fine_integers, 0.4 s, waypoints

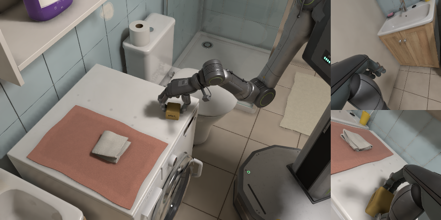R 640 -239 42, 12 -6 -99, 89 -44 13, 51, tips 18 20 148, 28 89 149, 7 88 149, -12 49 69, -25 48 62. L 688 496 165, 0 0 -100, -100 0 0, 114, tips 18 13 147, 25 -124 148, 5 -124 149, -15 -125 145, -33 -123 122. Camera 957 555 992, -22 -63 -75, -95 33 1
63977,-23905,4232,25726,15921,1063,5064,1790,2006,14800,2836,8866,14907,739,8834,14883,-1172,4854,6869,-2528,4783,6220,68844,49616,16461,22200,-22200,-20,11420,1789,1258,14702,2510,-12407,14843,479,-12448,14911,-1495,-12533,14464,-3345,-12295,12239

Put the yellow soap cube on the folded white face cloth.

65970,-23292,10613,25733,15843,1101,3610,1999,4814,14198,2710,7416,14628,678,7392,14488,-1225,5012,6709,-2552,4927,6079,68848,49625,16470,22209,-22215,-22,11420,1788,1258,14702,2510,-12407,14843,479,-12447,14911,-1495,-12533,14464,-3345,-12294,12240
